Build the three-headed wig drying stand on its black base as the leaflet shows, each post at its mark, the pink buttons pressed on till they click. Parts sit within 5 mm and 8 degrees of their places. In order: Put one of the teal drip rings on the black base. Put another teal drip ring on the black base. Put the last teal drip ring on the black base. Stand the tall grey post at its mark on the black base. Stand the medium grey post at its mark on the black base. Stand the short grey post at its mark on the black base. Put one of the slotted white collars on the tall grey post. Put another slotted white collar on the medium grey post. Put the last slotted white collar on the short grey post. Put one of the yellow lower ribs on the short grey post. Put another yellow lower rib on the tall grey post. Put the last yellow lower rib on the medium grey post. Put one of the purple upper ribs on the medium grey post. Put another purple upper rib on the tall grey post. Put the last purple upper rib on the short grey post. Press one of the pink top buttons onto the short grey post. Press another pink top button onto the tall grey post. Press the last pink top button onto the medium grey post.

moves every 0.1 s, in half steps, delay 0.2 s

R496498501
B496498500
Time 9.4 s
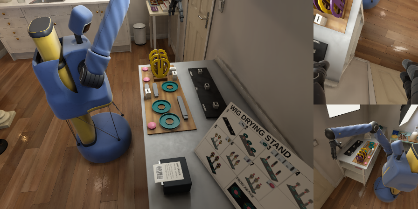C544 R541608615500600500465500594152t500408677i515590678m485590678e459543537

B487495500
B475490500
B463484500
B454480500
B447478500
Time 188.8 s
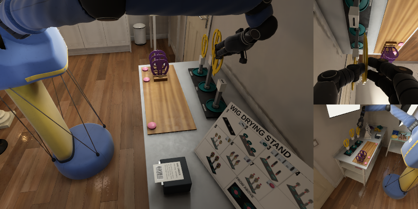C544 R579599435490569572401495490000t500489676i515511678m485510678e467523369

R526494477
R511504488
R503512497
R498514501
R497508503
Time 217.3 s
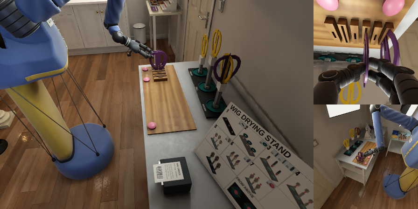C544 R490652542579560514486496599000t500491676i515512677m485512677e469505508

hold
hold
hold
R503484495
R510468486
R518454477
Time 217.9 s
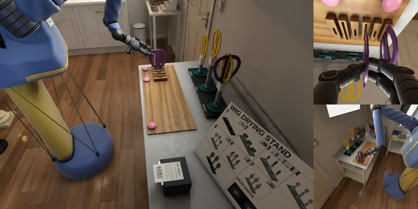C544 R490649542579560514486496599000t500491676i515512677m485512677e468502507

R522446470
R528434464e508442407
R535424459e502436390
R541418457500502500500e503436373
R542416453e499440361
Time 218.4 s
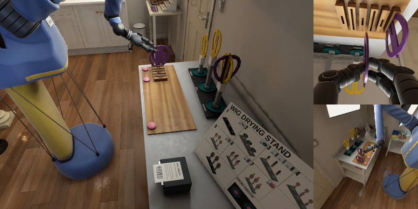C544 R495637535579560514486496599000t500491676i515512677m485512677e469490491

R544414454
R545416456
R545418456499502498500
R548420455e478468368
R549420457500502500500e474474368
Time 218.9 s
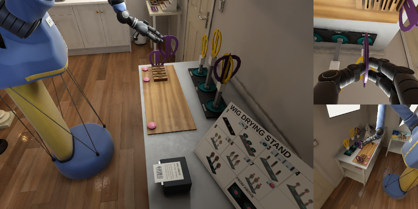C544 R507616523579560513487496599000t500491676i515512677m485512677e467474456

R551418456500502500500e472482368
R550416454e470488375
R548420455e469494384
R552420458501502497500e471498396
R556422459e474510401
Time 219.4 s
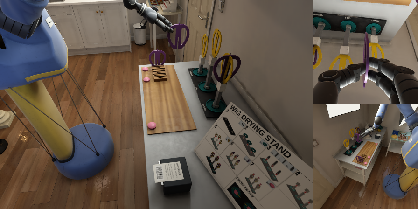C544 R521594510579560511488497599000t500491676i515512677m485512677e459466423

R557426463500502500500e494542391
R557428463e515578384
R560434459499502498500e526598391
R569434459e525600408
R572438462501502497500e513572435
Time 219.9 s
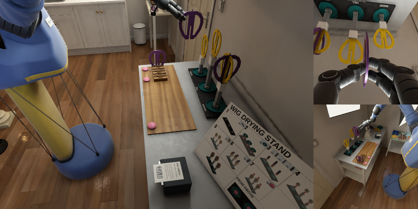C544 R537575499579560511489497599000t500491676i515512677m485512677e455472395

R574440468501502497500t500524487
R573450479
R570462484499502498500
R562478490499502498500
R552490498e510512505
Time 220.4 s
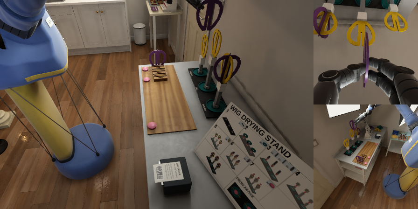C544 R555561489579560510491496599000t500491676i515512677m485512677e457487380

R536498501
R520498504
R508498504
hold
hold
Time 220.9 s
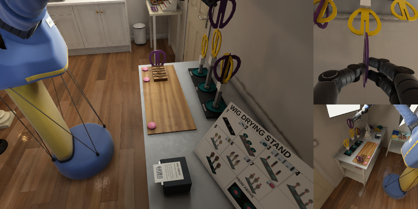C544 R570558487580560509492496600000t500491676i515512677m485512677e459488382

hold
hold
R499500498
R502504493
hold
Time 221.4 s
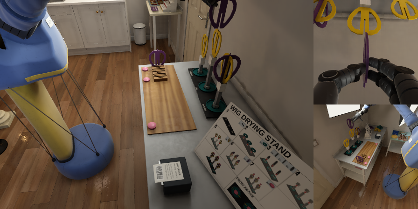C544 R571558487580559509492496600000t500491676i515512677m485512677e459489382

R497498499500498500500
hold
R495496504500500500500
hold
R497496503
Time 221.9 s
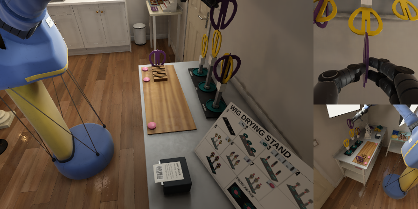C544 R571559486580560510491496600000t500491676i515512677m485512677e459490380

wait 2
R496498501
R494502502
R494508502
R496512501
R496522501e514530491
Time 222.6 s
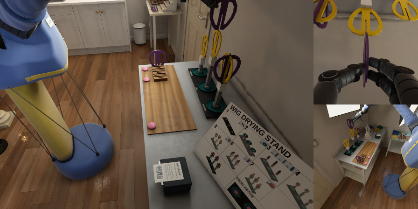C544 R571559486580560509491496600000t500491676i515512677m485512677e459490380

R496534501e521548487
R498550501
R498558501
R494552502
R494542502
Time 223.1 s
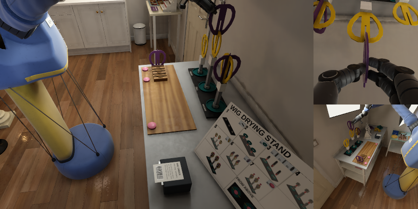C544 R571568486580560509491496600000t500491676i515512677m485512677e463497379

R494530502
R496522501
R498520501e503510497
R498524501
R497534503t500523487m500479490
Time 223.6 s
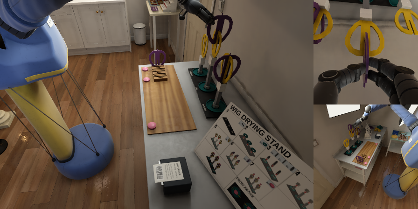C544 R571579486580560509491497600000t500491676i515512677m485512677e466503379

R497548503
R498552501
R498548501
R498536501
R496524501
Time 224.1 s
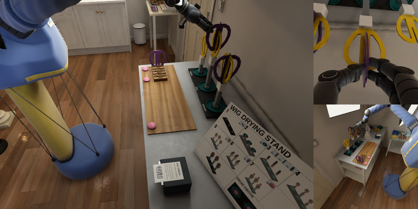C544 R571591486580560509491497600000t500491676i515512677m485512677e468507379

R496512501e507534489
R496508501e506536487
Re503524491
hold
hold
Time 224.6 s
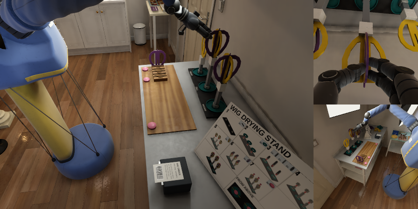C544 R572598486580560509491497600000t500491676i515512677m485512677e470514378

R496504501
R496508501
R496508501500500500500
Rt500523488i500479490
R498506501
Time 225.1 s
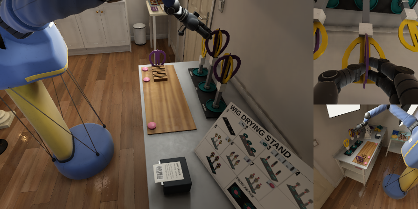C544 R571598486580559509491496600000t500491676i515512677m485511677e470515378

hold
hold
R498512501
R498516501
hold
hold
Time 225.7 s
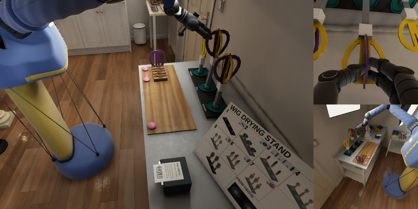C544 R571598486581558510491496600000t500491676i515512677m485511677e470515378

Rt500525486i500481491m500481492
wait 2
R499512498499500504500
R499510498500500506500
R499506498499498509500
R499502498499496509500
R497498499499498509500
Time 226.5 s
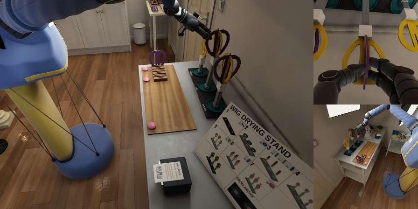C544 R571598486580559510491496599000t500491675i515512677m485512677e470516377

R496496499499498511500
R496494499
R496496499500498506500
hold
hold
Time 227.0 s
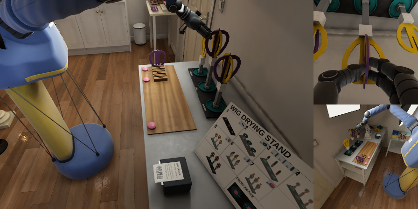C544 R572598486576564511489495599000t500491675i515512677m485512677e469515376

Rt500519490i500485493m500485493
Rt500506497i500495498m500495498
Rt500499500i500501500m500501500
Rt500498500i500502500m500502500
Rt500497500i500503500m500503500
Rt500496500i500504500m500504500
Rt500489500i500508500m500509500
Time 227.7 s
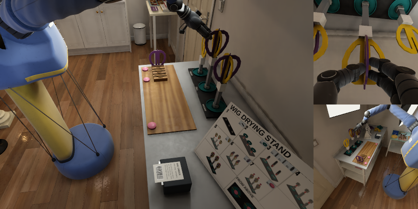C544 R571598485575565512488495599003t500489676i515515678m485514677e469515376

Ri500505500m500506500
hold
Rt500497501m500501501
hold
hold
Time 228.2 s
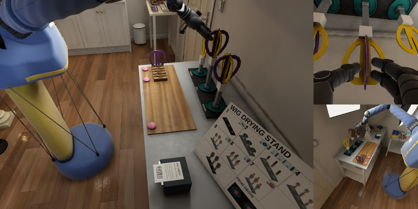C544 R571598485575565512488495599022t500477677i515521678m485522678e469514376

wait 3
R498496501
R496494501
R486488502
R475482502
R459476505e491488492
R447476511e492484496
R435498532e505490515
R429524552e520498536
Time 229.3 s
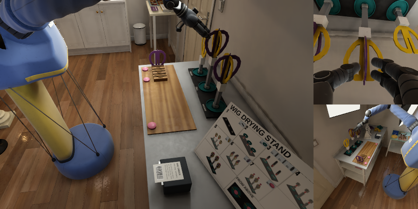C544 R566594486575565512488495599022t500477677i515521678m485522678e468513375

R426540564e527496550
R427542566e529494558
R424546563498498501500e529496562
R423544561499498503500e530498568
R423542561e530498574
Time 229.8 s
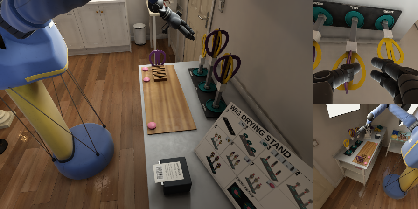C544 R547603500575565512488495599022t500477677i515521678m485522678e472509386

R423540561e530498581
R425542562499500503500e529502589
R426542564e528502594
R424544564499498503500e525504603
R422544565497498503500e523506610
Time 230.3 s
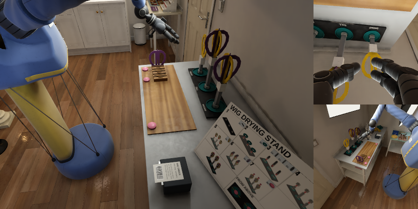C544 R529613514574566513487495599022t500477677i515521678m485522678e480507408

R424544564497500503500e520508613
R424544564499500504500e514512615
R426544564
R427546561499500503500
R429548561
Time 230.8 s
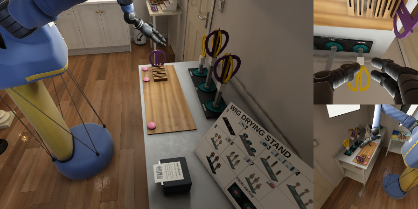C544 R508627533572568513486496599022t500477677i515521678m485522678e486507439

R429548561499500503500e495526615
R429548561
R432542558499498503500e484524606
R439540553e473502605
R451536543e455472609
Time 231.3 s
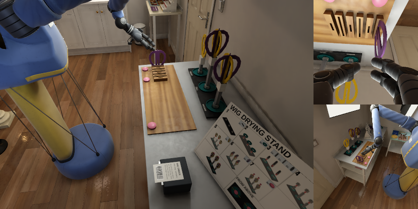C544 R490641549571570513486496599022t500477677i515521678m485522678e485513473

R466530532e457468588
R482522523e465474560
R497516511e480482528
R506512504e490488509
R507504502e499494498
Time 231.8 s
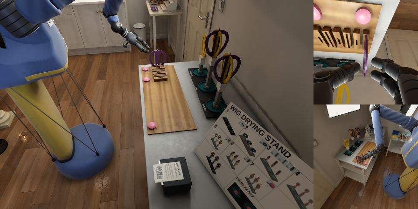C544 R481650558570570513486497599022t500477677i515521678m485522678e474508500

hold
hold
hold
R505508503500502500500t500501500m500499500
R516518503
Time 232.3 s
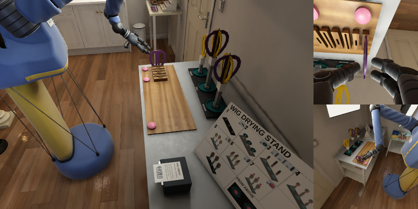C544 R482651559570570513486496599022t500477677i515521678m485522678e472506502

R521522506
R521520506
R516518503
R509512503
R503504503500500500500
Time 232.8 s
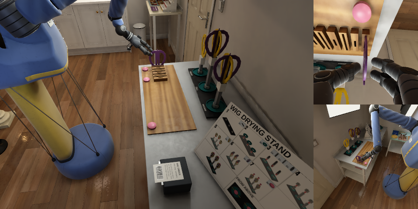C544 R487656560570570512487496599021t500478677i515521678m485521678e475510501

R499498503
hold
hold
Rt500504500i500497500m500495500
Rt500505500i500496500m500494500
Rt500505500m500494500
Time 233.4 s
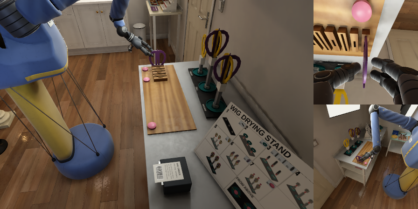C544 R489657560570571512487496599021t500478677i515521678m485521678e476512500

Rt500505500i500496500m500494500
Rt500505500i500496500m500494500
Rt500505500i500496501m500494500
Rt500505500i500496500m500494499
Rt500500499i500495500m500499499
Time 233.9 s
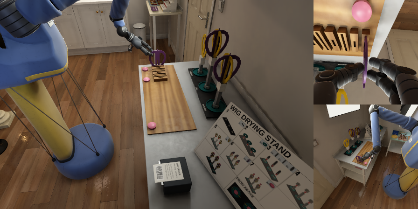C544 R489657560570571512487496599007t500485677i515516678m485513679e476512500

Rt500500499i500494499
Ri500495500
Rt500512496i500494497m500491497
R496492501t500522490i500488494m500484493
R496488501t500529485i500482490m500478490
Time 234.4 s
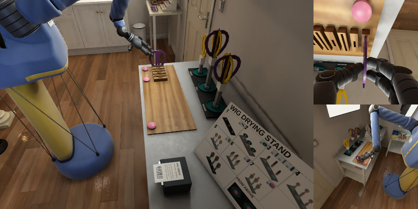C544 R489657560570571512487496599003t500485677i515510678m485511678e476512500

R498478501i500481490
R498472501t500526486e498478486
R496468501e496476487
R494468502e496478489
R496470501
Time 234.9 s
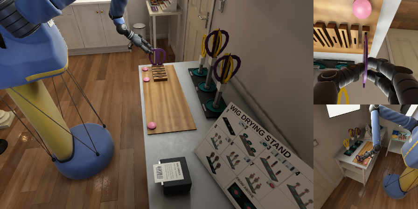C544 R489653560570571512486496599000t500489676i515510677m485510678e475509499

R498476501
R498486501
hold
hold
R498480501
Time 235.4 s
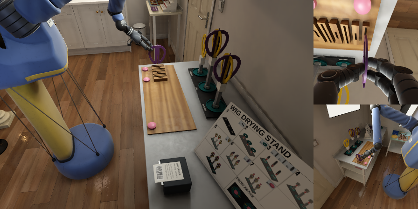C544 R488647560570571512486496599000t500489676i515510677m485510678e474504497

R504462499
R517446494
R530438490t500525486m500478489e502458442
R546426487500502500500e502452428
R558420483e504454415
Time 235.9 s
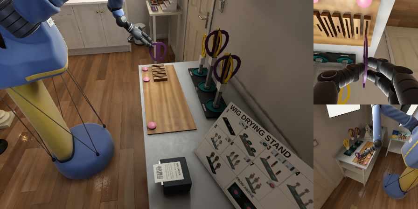C544 R491639559570571512487496599000t500489676i515510677m485510678e473499492

R563418482e504460408
R567420480e501464407
R569426478501502497500e501472413
R573426479e501476418
R575428478e499482420
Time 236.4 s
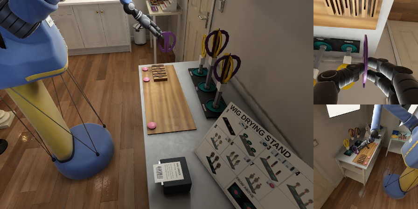C544 R508619554570571511488496599000t500489676i515510677m485510678e473486471

R577430477499502498500e499486425
R580430474e498490429
R581428476501502497500e511510423
R582430474e518528419
R582436469e511522431
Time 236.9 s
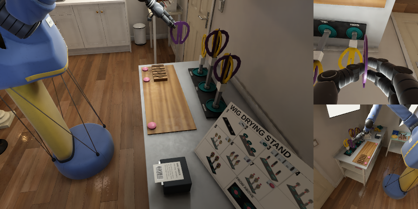C544 R530601547571570510489496599000t500489676i515510677m485510678e472480450

R583440471499502498500
R582440475
R579444479501502497500
R579446477501502497500e500504475
R569460480e501506485
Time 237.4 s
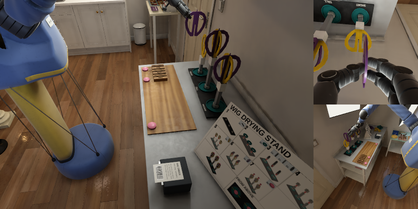C544 R553585539571570509491496600000t500489676i515510677m485510678e473483434

R556472484e505510490
R534494489
R517506494m500477489
R504514501
R499512503
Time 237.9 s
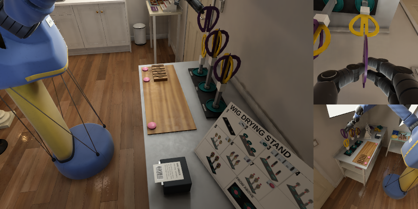C544 R568579534571569509492496600000t500489676i515510677m485510678e473483430

hold
R494500502
hold
hold
R498504501
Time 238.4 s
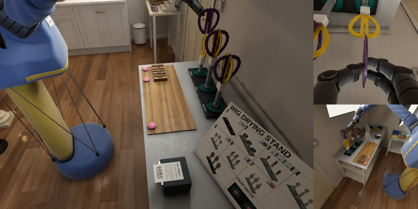C544 R569581534572569509492496600000t500489676i515510677m485510678e474485430

R499510498497500499500
R499514498
R499514503
R496520501e517534494
R496530499e525550486
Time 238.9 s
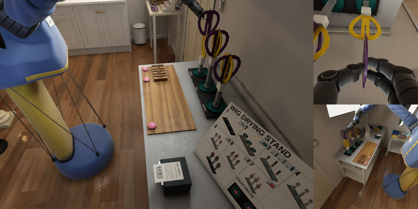C544 R569584534572569508492497600000t500489676i515510677m485510678e475486430

R495544497e525552492
R496552501e521542500
R494554502t500525487i500481491m500477488e518536505
R494546502e516530503
R496534501e511526503
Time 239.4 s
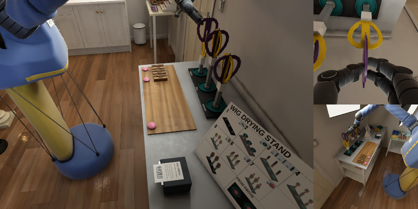C544 R569595534572569508492497600000t500489676i515510677m485510678e479495429

R498522501e509522501
R496520501e509520503
R496522501e509520503
R498534501e512526505
R502544499e514532504
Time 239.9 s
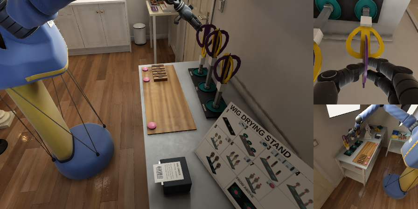C544 R569604534572569508492497600000t500489676i515510677m485510678e482500430

R500552500e514536506
R498552501e514536506
R496538501e512530505
R494524502
R494516502e509528495
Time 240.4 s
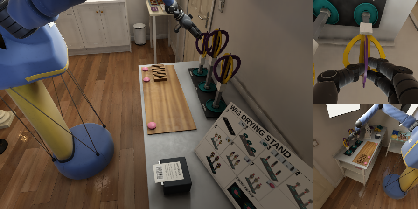C544 R570617533572569508492497600000t500489676i515510677m485510678e485507432

R497510503e510532492
hold
hold
hold
Rt500519491i500486494m500482491
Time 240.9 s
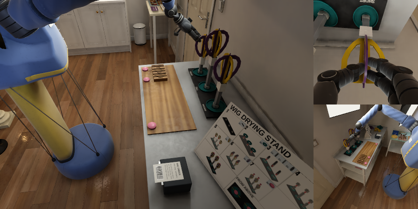C544 R570621534572569508492497600000t500489676i515510677m485510678e486512431

Rt500506497i500495498m500494497
Rt500499500i500501500m500501500
Rt500498500i500502500m500502500
Rt500497500i500503500m500503500
Rt500496500i500504500m500504500
Rt500487500i500512500m500512500
Rt500481500i500519500m500520500
Rt500476500i500525500m500525500
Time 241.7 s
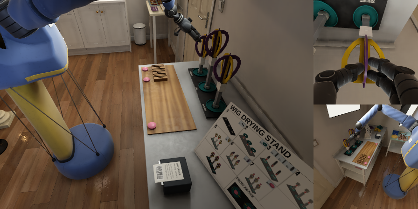C544 R570621534572569508492497600006t500485676i515514678m485513678e486512431

Rt500482500m500519500
hold
hold
hold
hold
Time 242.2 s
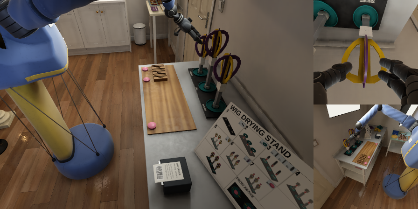C544 R570621534572569508492497600058t500459677i515539678m485539678e486512431

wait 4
R496496501
hold
R494494502
R484488501
R471482501
R457478503
R443482506
R428506513502498499500e499498504
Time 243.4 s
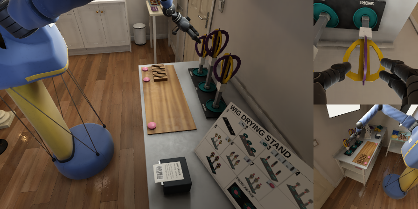C544 R567620534572569508491497600062t500457677i515541678m485541678e486510430

R418534518501494497500e505512509
R411550523503492497500e509522510
R409552523506490498500e511528507
R407554524506488498500e511532507
R406554522507488496500e512536511
